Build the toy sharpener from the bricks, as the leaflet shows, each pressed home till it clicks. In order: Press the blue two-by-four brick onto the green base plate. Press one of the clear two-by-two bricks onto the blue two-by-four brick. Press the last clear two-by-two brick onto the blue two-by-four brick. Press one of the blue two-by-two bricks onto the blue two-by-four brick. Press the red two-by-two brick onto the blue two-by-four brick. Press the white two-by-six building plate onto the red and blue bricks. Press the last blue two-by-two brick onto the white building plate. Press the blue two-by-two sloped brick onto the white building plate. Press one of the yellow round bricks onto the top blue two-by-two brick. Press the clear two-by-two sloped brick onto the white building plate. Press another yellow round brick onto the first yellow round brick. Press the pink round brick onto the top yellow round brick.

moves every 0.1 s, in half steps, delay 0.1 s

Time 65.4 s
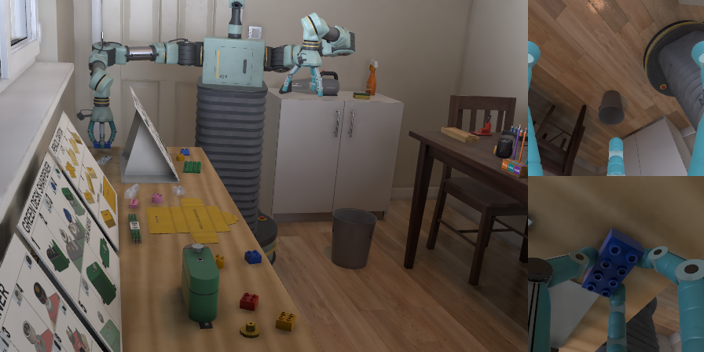C516 R350640794501600500472500596038t500473647i522514647m477515647e334560860 L545573792500600500400500492142t500582647i571459647m429459647e583530850

hold
hold
R504486503
R506472503
R507450503
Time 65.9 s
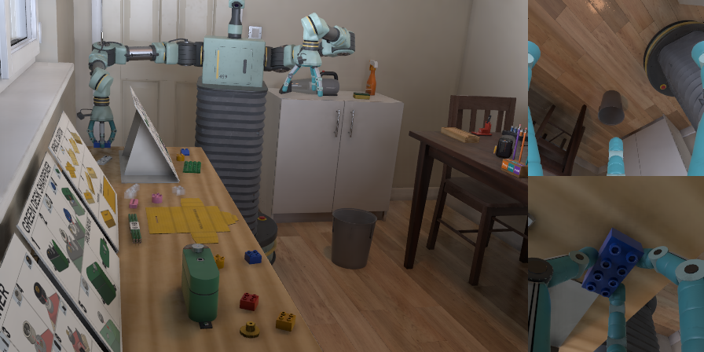C516 R350639794501600500472500596038t500473647i522514647m477515647e334560860 L545573792500600500400500492142t500582647i571459647m429459647e583530850

R509432506
R511414506e499464504 Le496502497
R513402509
R515392509
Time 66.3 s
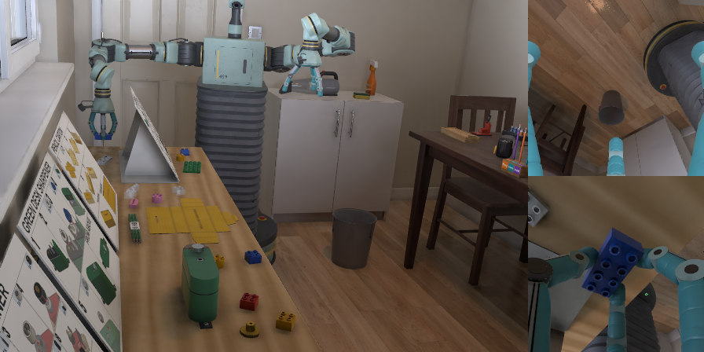C516 R351630794501600500472500596038t500473647i522514647m477515647e333557862 L545573792500600500400500492142t500582647i571459647m429459647e583530850

R513386507
R511384504
R508384502
R506384499
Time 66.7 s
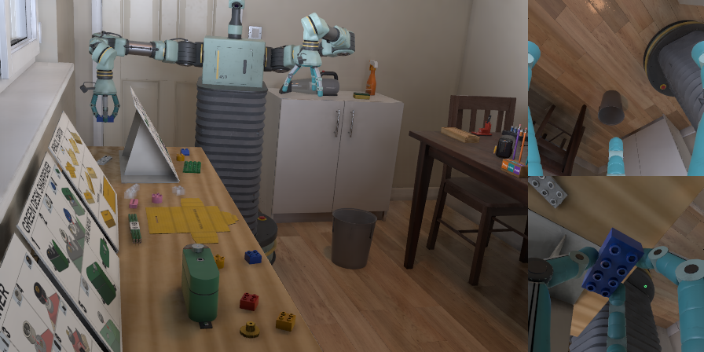C516 R353612795501600500472501596038t500473647i522514647m477515647e333550863 L545573792500600500400500492142t500582647i571459647m429459647e583530850

R504384501
R504384503
R505384507
R505384505
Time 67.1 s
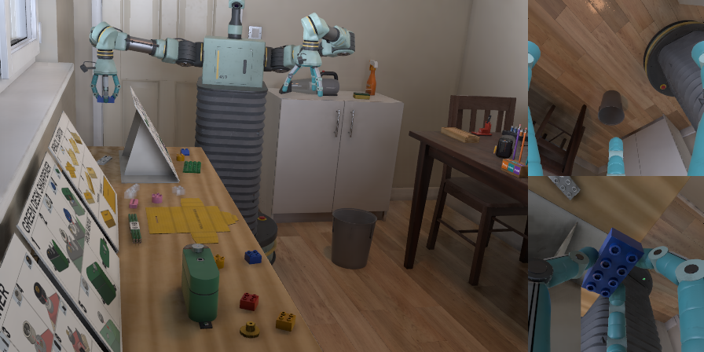C516 R354593795501600500472501596038t500473647i522514647m477515647e334543863 L545573792500600500400500492142t500582647i571459647m429459647e583530850

R506386503502502500500
R507394503502506500500
R515404505502510500500
R527426507500518500500
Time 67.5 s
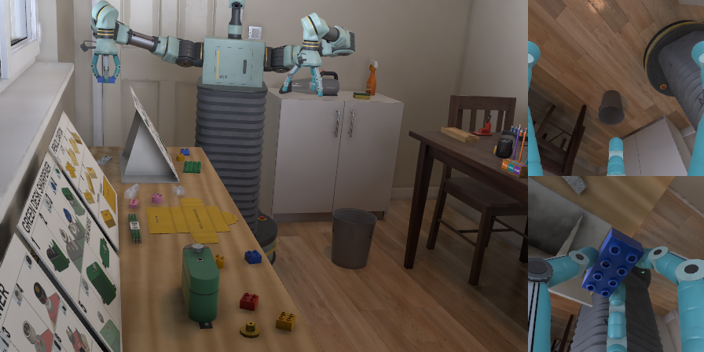C516 R354574795501600500473500596038t500473647i522514646m477515647e337534861 L545573792500600500400500492142t500582647i571459647m429459647e583530850

R542448506500528500500
R554470504500538500500
R564486504500544500500
R570494506502546500500
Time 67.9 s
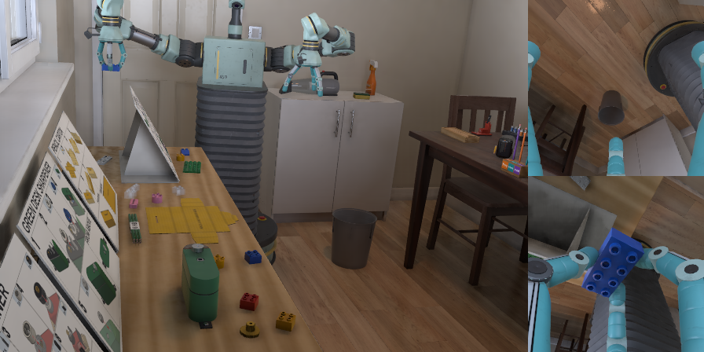C516 R360564796501600500487500599038t500473647i522514646m477515647e340528860 L545573792500600500400500492142t500582647i571459647m429459647e583530850

R572496506502546500500
R572496506500548500500
R572496506500548500500
R572498508500548500500
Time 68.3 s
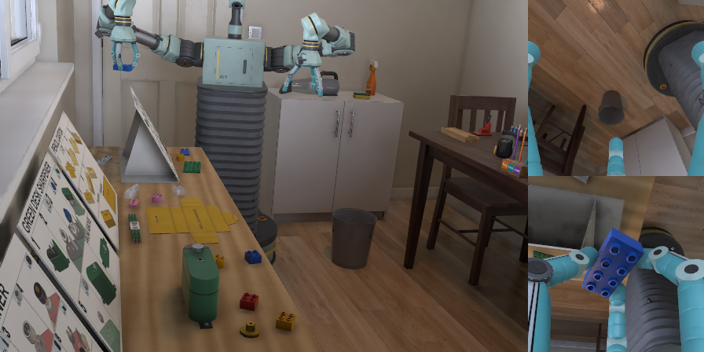C516 R372564796500600501514499599038t500473647i522514646m477515647e342529856 L545573792500600500400500492142t500582647i571459647m429459647e583530850

R570498508500548500500
R571502504500548500500
R574504496500548500500
R576508484500548498500
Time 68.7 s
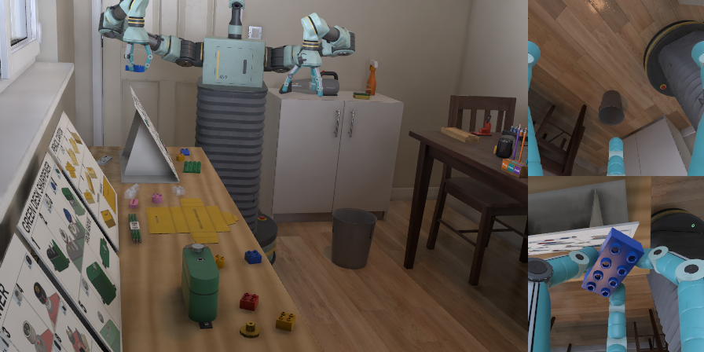C516 R383564797500600500541500591038t500473647i522514646m477515647e345530851 L545573792500600500400500492142t500582647i571459647m429459647e583530850

R581512473500546498500
R587518464500546498500
R593522461498546500500
R596526458498546500500
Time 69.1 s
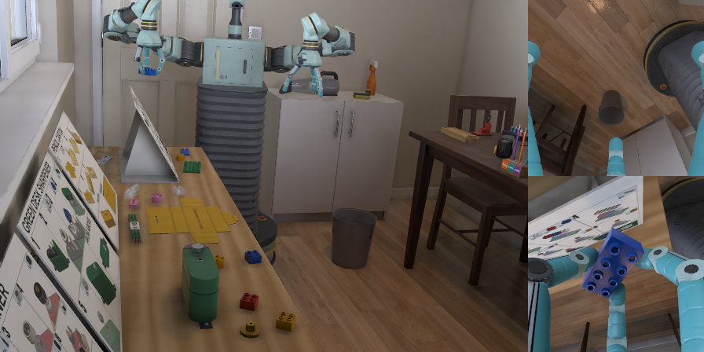C516 R397566793501600500564499577037t500473647i522514646m477515647e352531842 L545573792500600500400500492142t500582647i571459647m429459647e583530850

R595524453498546500500
R595524451498546498500
R595524453498546498500
R595524451498546498500
